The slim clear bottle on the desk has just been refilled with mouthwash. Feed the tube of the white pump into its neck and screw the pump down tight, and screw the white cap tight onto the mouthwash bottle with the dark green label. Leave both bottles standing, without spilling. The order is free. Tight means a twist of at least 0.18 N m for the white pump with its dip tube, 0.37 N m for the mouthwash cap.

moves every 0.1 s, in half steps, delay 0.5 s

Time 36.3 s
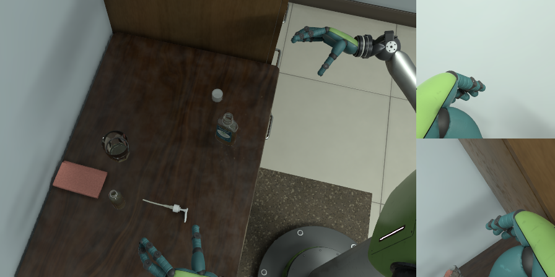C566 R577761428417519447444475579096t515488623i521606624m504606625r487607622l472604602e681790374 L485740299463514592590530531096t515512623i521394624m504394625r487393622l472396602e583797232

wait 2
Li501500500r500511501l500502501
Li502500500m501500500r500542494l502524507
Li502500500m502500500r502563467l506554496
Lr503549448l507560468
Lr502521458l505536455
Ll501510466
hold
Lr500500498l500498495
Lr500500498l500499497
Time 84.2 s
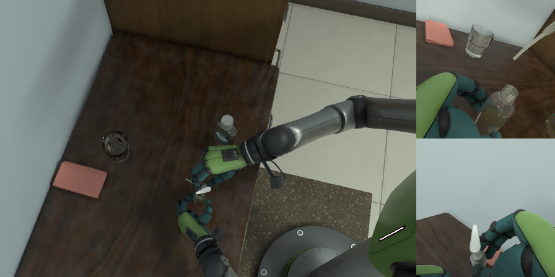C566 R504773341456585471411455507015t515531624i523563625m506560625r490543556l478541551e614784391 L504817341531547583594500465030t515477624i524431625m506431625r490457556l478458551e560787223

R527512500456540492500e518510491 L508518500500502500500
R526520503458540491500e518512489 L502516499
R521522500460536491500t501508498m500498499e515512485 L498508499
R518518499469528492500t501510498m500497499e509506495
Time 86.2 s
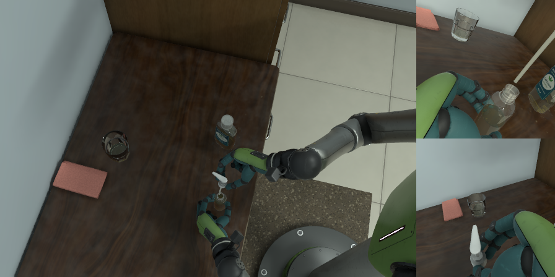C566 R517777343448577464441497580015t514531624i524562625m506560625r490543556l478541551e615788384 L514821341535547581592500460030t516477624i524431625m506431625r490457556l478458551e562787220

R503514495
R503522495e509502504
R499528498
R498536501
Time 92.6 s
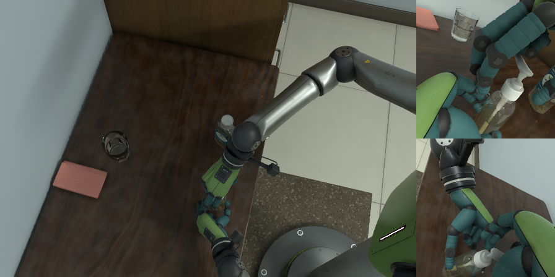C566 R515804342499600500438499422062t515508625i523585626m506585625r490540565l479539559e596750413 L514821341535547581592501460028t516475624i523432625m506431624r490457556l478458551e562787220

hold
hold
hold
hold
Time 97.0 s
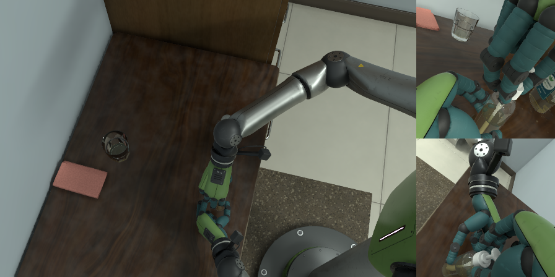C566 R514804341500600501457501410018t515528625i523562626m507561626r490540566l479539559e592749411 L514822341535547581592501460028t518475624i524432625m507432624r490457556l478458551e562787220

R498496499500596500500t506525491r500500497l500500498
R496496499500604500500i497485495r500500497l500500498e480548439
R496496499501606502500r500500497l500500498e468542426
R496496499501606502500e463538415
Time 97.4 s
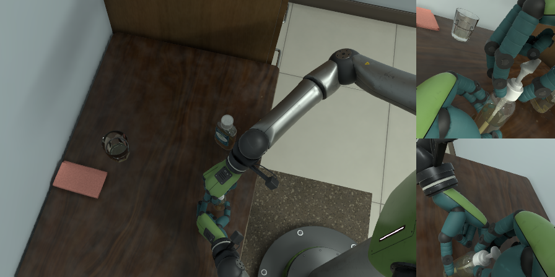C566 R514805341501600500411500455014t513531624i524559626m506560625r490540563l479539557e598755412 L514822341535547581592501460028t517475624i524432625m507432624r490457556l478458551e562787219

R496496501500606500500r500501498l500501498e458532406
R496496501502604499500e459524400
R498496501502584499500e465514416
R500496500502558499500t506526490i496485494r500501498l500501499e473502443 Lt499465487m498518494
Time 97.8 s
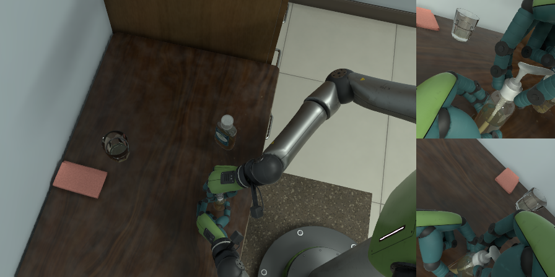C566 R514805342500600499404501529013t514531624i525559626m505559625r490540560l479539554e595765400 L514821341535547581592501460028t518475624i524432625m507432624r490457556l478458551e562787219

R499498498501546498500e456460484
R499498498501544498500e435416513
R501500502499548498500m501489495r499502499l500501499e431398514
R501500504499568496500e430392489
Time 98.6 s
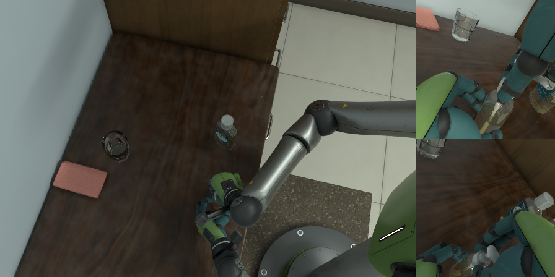C566 R514805341499600500478500598013t515531624i524559626m506559624r490542556l478541551e577757381 L514821341535547581592501460028t518475624i523432625m506432625r490457556l478458551e562787220

R500500500499516496500m499490496
R501500502499504498500
hold
Rt505522493i497488496m499492497 Lt498466487i498520494m500518493
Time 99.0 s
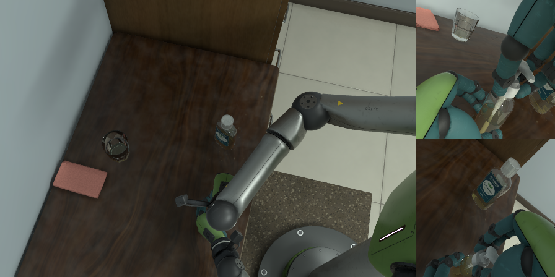C566 R514805342499600500537500593014t515530624i524559626m507558624r490543556l478542551e567742374 L514821341535547581592501460028t518475624i523431626m506432625r490457556l478458551e562787220

R500500500499496498500t502508498i499495499m500497499
R500500500499492498500t500499500i500501500m501500500
R498500501500482500500t500499500m500501500
R498502501500472500500t500499500i500502500m500502500
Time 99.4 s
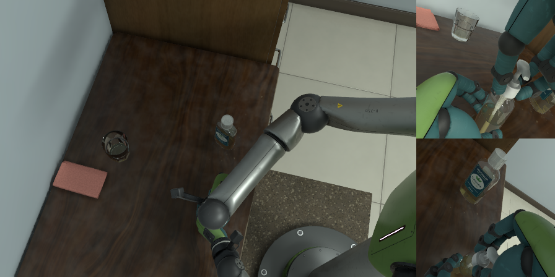C566 R515805342500600500540500592014t515530624i524559626m507559625r490543556l478542551e566741373 L514821341535547581592501460028t518475624i523431626m506432625r490457556l478458551e562787220

R501502502499454498500t500499500i500503500m500503500
R501500502499438498500t500497500i500506500m500505500r500500501l500500501e512494542
R500500500498420501500t500492499i500511499m500511500r500498504l500498504e522508556
R502500499498406501500t500486498i500515499m500515500r500499503l500499503e528500567
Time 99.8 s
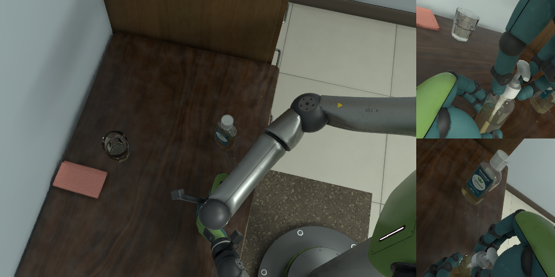C566 R514805342500600500531500595018t515527625i524560626m507560625r490543556l478542551e566741374 L514821341535547581592500460028t518475624i524432626m507432625r490457556l478458551e562787220

R502500499500402500500t500485499i500517499m500517500r500498506l501499504e525478574
R502500501500400500500t500489500i500513500m500513500r500500504l500500503e526462576
R502500499499400498500r500500504l500500503e530460575
R502500499499402498500i500502500r500500502l500500502e535460571
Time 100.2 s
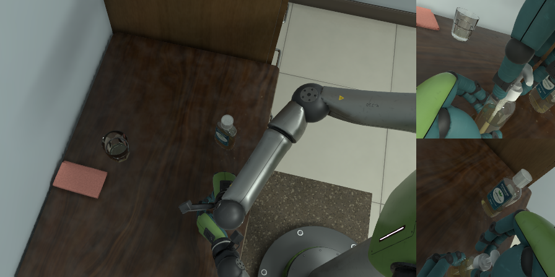C566 R514805342501600500489500599028t515523625i524567626m507566625r490542557l478541552e569740382 L514821341535547581592500460028t517475624i524433626m507432625r490457556l478458551e562787220

R502500499498402501500r500500502e538460568
R502500499498400501500r500500502l501500501e539460564
R500500500498400499500t500502500e534456553
R500500500498404499500r500499501e523448537
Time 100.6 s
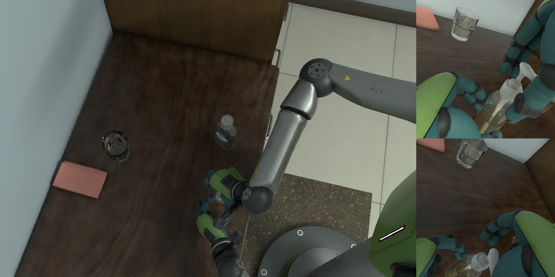C566 R514805342501600500424500566061t515508624i524584625m507584625r490541563l478540557e575734398 L514821341535547581592501460028t517475624i524433626m507432625r490457556l478458551e562787220

R501500502498420501500l500499501e509446518
R501500502498438501500
R499500502498448499500
R499500502498450499500e475434472
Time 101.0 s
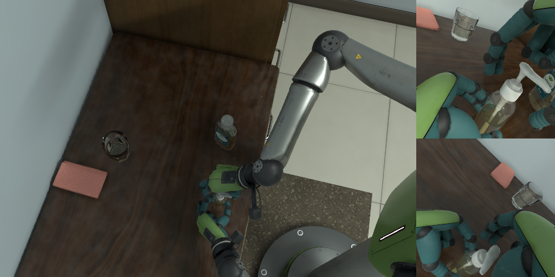C566 R514805342501600501400501496062t515508624i524584625m507585625r490541565l478540558e582725411 L514821341535547581592501460028t517475624i524433626m507432625r490457556l478458551e562787220

R495498504498458501500l501500501e483458478
R492498502501466502500e501510502
R496502499501466502500e517556522
R500502500500464500500e524578526
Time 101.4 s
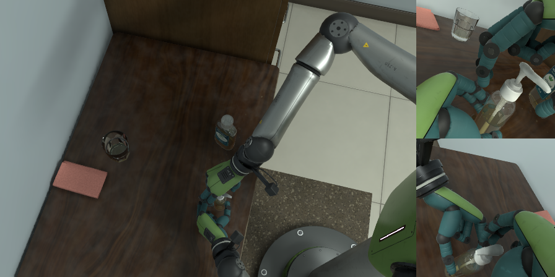C566 R515805342501600501415501447060t515509624i524584625m507585625r490540566l478539559e582713411 L514821341535547581592501460028t517475624i524433626m507432625r490457556l478458551e562787220

R500500500500464500500e524578518
R500500500500460500500e514568506
R498502501500454500500
R498502501500462500500
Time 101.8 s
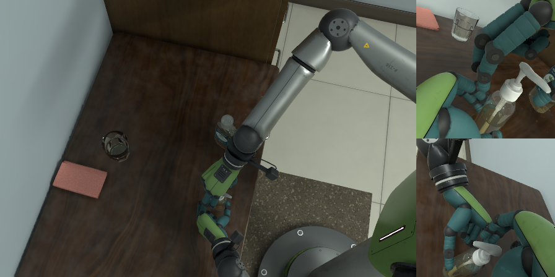C566 R514805342500600500434500425060t515509624i524584625m507585625r490540566l479539560e581713411 L514821341535547581592501460028t517475624i524433626m507432625r490457556l478458551e562787220

R499500498500480500500
R500500500
hold
hold
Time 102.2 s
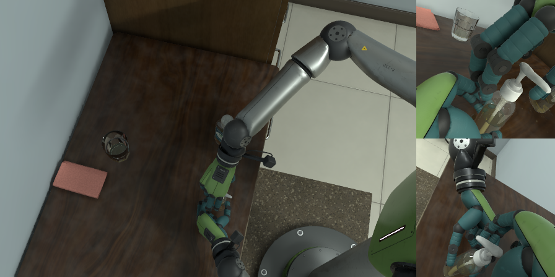C566 R514805342501600499464500407060t515509624i524584625m507585625r490540566l479539560e584727413 L514821341535547581592501460028t517475624i524433626m507432625r490457556l478458551e562787220

hold
R499500498t500503500i500497500m499497500
R499500496t500506500i500495500m499495500
Ri500495500m500495500
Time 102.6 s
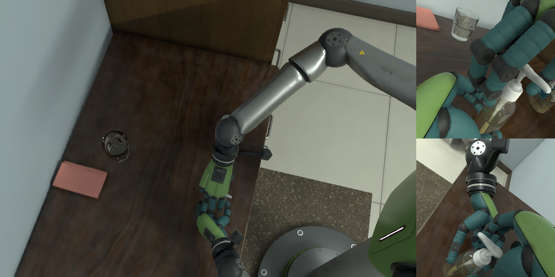C566 R514805342501600499469500405060t515509624i524584625m507585625r490540566l479539560e584729412 L514821341535547581592501460028t517475624i524433626m507432625r490457556l478458551e562787220

Rt500505500i500495500m500495500
Rt500504500i500495500m500495500
Rt500504500i500495500m500495500
Rt500504500i500495500m500495500
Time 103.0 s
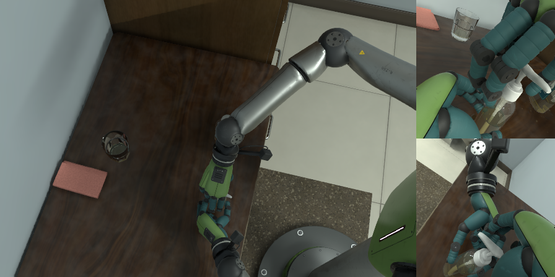C566 R514805341501600500468500405055t515512624i524582625m506582625r490540566l479539560e584729411 L514821341535547581592501460028t517475624i524433626m507432625r490457556l478458551e562787220

R500500500500504500500t500503500i500495500m500495500
R500500500500516500500t500503500i500495500m500495500
R498500501500530500500t500504500i500495500m500495500
R498500501500540500500t500504500i500495500m500495500e496452507
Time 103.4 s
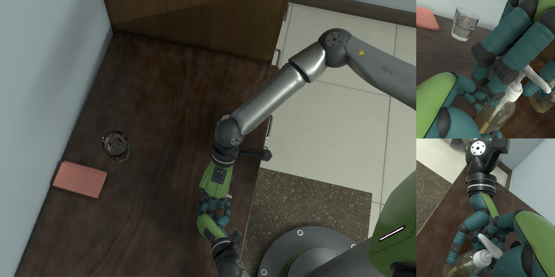C566 R514805341501600500468500405043t515518624i524575625m506576625r490540566l479539560e584729411 L514821341535547581592501460028t517475624i524433626m507432625r490457556l478458551e562787220

R500500500500546500500t500504500i500495500m500495500e487426498
R502498499500548500500t500504500i500495500m500495500e480420489
R502498501498546499500t500504500i500495500m500495500e486440487
R504500499498542499500t500504500i500495500m500495500e500484500
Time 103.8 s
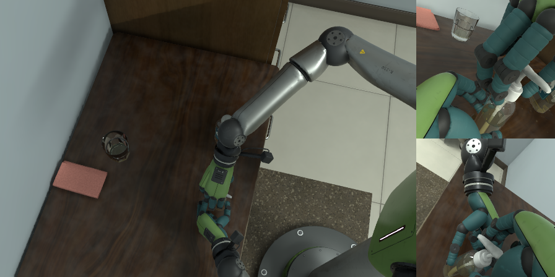C566 R514805341501600500457500409032t515522624i524569625m506569625r490540566l479539560e584727413 L514821341535547581592501460028t517475624i524433626m507432625r490457556l478458551e562787220

R501502498500540500500t500504500i499494500m500499500e515532515
R499500498500542500500t500504500i499494500m500501500e524562520
R498500501500556500500t500501500i500499500m500498500
R499500502502576499500t502510497i499495498m500492497r500500499l500500499 Lt501464486
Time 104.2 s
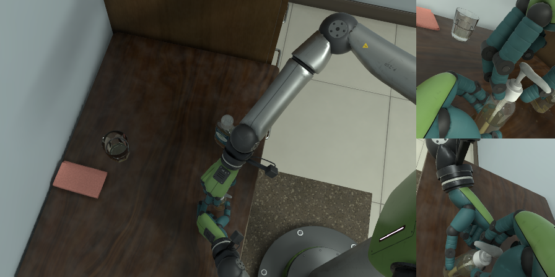C566 R514805342501600500427500432021t515527624i524562626m506563625r490540566l479539560e581712411 L514822341535547581592501460028t517476624i524433626m507432625r490457556l478458551e562787220

R497500503502590501500t503520493i498491495m500489495r500500497l500500497e499564484
R497500503501592502500t503525491i497488495m499487494e482550466
R499500502501592502500r500500497l501500497e472542454
R498500501500594500500r500500497e465540443
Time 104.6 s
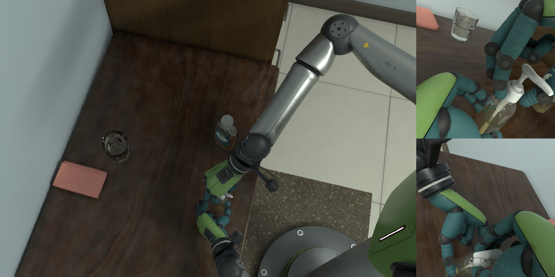C566 R515805341501600499409501458017t514529625i524559626m506563626r490540566l479539560e585723414 L514822341535547581592501460028t516476624i524433626m507432625r490457556l478458551e562787220

R498500501502594499500l501501498e463538436
R501500502502594499500r500500497l500500498e463532429
R501498502502592499500e465524429
R501498502502592499500r500501497l500500498e468526426
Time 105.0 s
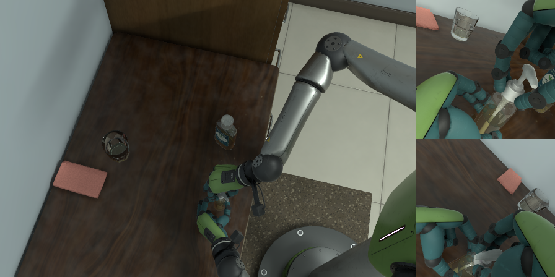C566 R515805342500600499405501532014t515531624i523558625m506561625r490540562l479540556e583735408 L514822341535547581591501460028t517476624i524433626m507432625r490457556l478458551e562787220

R500500500502582499500e477526434
R500498500502570499500e484522444
R501498502502544499500r500501498l500501498
R501498502500518500500
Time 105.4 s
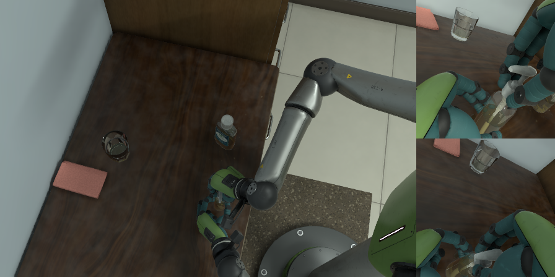C566 R515805342500600499448501585014t515531624i523558625m505561625r490540559l479540554e575742394 L514822341535547581591501460028t516476624i524433626m507432625r490457556l478458551e562787220

hold
Rt502523491m500489495r499502499l500501500
Rt501522492r500501500l500501500
R500498500502496499500t501511497i499495498m500495498
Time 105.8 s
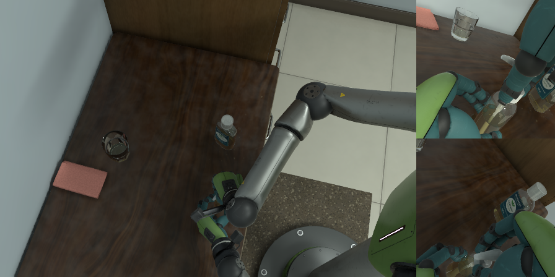C566 R515805342500600500487500599014t515531624i523558625m505561625r490541557l478540552e572747383 L514822341535547581591501460028t516476624i524433626m507432625r490457556l478458551e562787220

R500498500502494499500t500499500i500501500m500499500r500499500l500499500
R500500500500486500500t500499500m500501500r500499500
R500500500500474500500t500499500i500501500m500502500
R500500500500458500500t500499500i500502500m500503500
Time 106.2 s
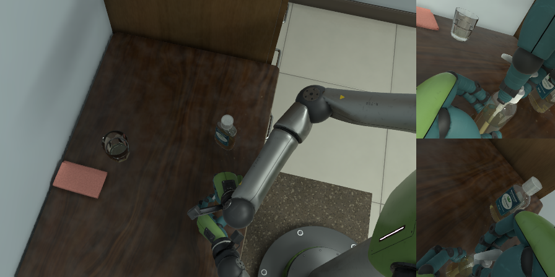C566 R515805342500600499489501599014t515531624i523558625m505561625r490542556l478542551e572747382 L514822341535547581591501460028t516476624i524433626m507432625r490457556l478458551e562787220

R500498500500444500500t499498500i500503500m500503500
R501500502500426500500t499492500i500511500m500509500r500499504l501499502e515466560 Lt502464486
R500500500499410498500t499491500l501499505e522456571
R502500499499400498500t500495500m501506500r500499507l501499504e530456577
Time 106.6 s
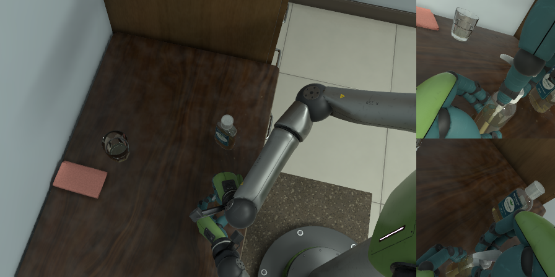C566 R515805342500600500478500597018t516528624i523560625m505562625r490541556l478541551e572746384 L514822341535547581592501460028t516476624i524433626m507432625r490457556l478458551e562787220

R501500498500398500500t500499500i500503500e538458574
R501500498498398501500t500502500r500500504l500500502e538458568
R501500498498400499500e536456558
R500500500498400499500t500501500r500500502l500500502e528450546
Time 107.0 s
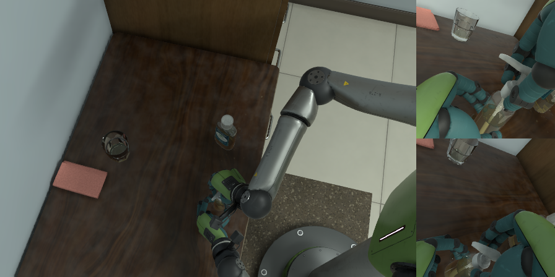C566 R515805342501600501425500566036t515520624i523570625m505571625r490540560l478540555e576740396 L514822341535547581592501460028t517476624i524433626m507432625r490457556l478458551e562787220

R500500500498402499500l500500502
R500498500498416501500
R498498501498436501500
R498498499498452501500l501500501
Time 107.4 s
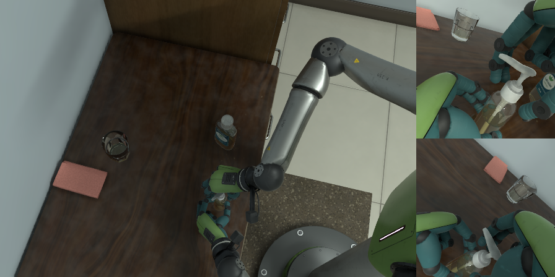C566 R515805342501600501400501505036t515521624i523572625m506572626r490540565l478540557e583730410 L514822341535547581592501460028t517476624i524433626m507432625r490457556l478458551e562787220

R496500501498460501500e482456482
R495500504500460500500e494492493
R494500500500456500500e512548511
R499500498500450500500e523588516
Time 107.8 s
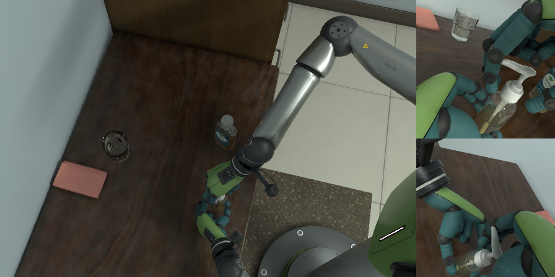C566 R515805342500600501416501446036t515521624i523572625m506572626r490540566l478540559e583718413 L514822341535547581592501460028t517476624i524433626m507432625r490457556l478458551e562787220

R500500500500448500500e521592507
R499500498500448500500e512586492 Lt503464486i497519493
R499502498500448500500e503568480
R500502500500450500500e490542474
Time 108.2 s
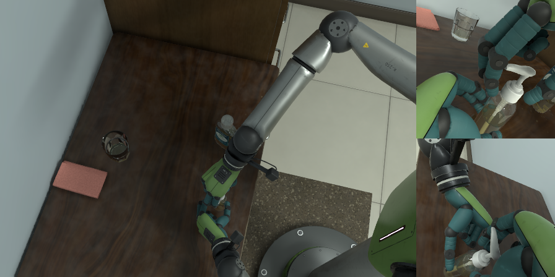C566 R514805341500600500440501420036t515521624i523572625m506572626r490540566l479539559e582717412 L514822341535547581592501460028t517476624i524433626m507432625r490457556l478458551e562787220

R498500501500468500500
hold
hold
R500502500
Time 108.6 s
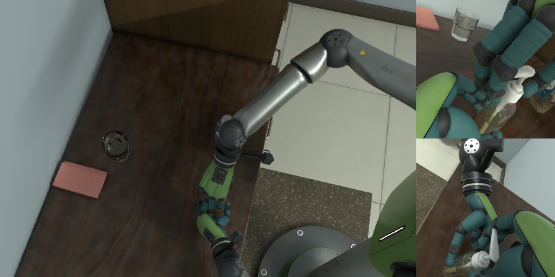C566 R514805341500600500471500404036t515521624i523572625m506572626r490540566l479539559e585735411 L514822341535547581592501460028t517476624i524433626m507432625r490457556l478458551e562787220

hold
hold
R500502500
hold
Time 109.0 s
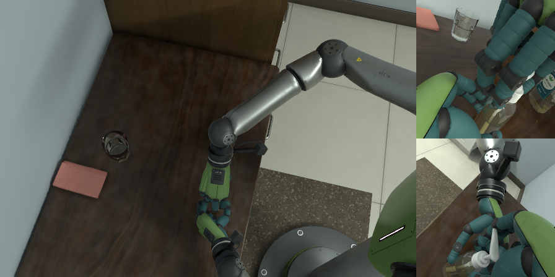C566 R514805341500600499485500401036t515521624i523572625m506572626r490540566l479539559e584737409 L514822341535547581592501460028t517476624i524433626m507432625r490457556l478458551e562787220

hold
hold
R499500502501520502500
R499500504501542502500
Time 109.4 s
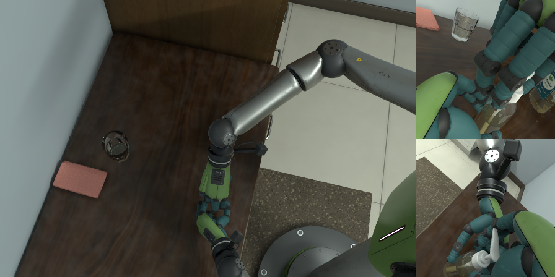C566 R514805341500600500485500401036t515521624i523572625m506572626r490540566l479539559e584737409 L514822341535547581592501460028t517476624i524433626m507432625r490457556l478458551e562787220

R501498504500550500500
R501498502500546500500e510468522
R500498500501528502500
hold
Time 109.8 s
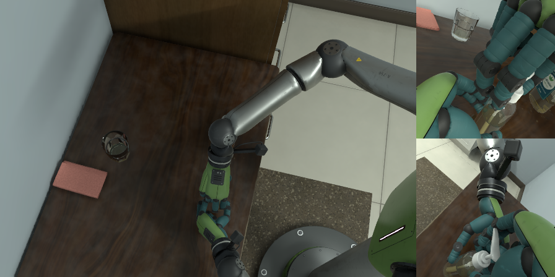C566 R514805341500600500479500402036t515521624i523572625m506572626r490540566l479539559e585736410 L514822341535547581592501460028t517476624i524433626m507432625r490457556l478458551e562787220

R502502499500502500500
hold
R500500500
hold
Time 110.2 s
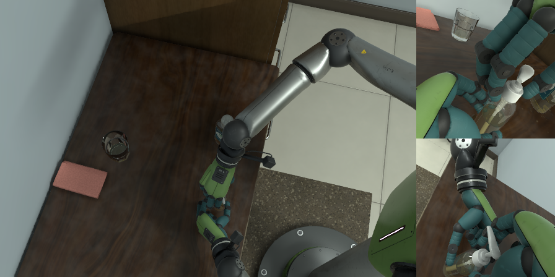C566 R514805342500600501450501413036t515521624i523572625m506572626r490540566l479539559e587731414 L514822341535547581592501460028t517476624i524433626m507432625r490457556l478458551e562787220

hold
hold
R500498500
hold
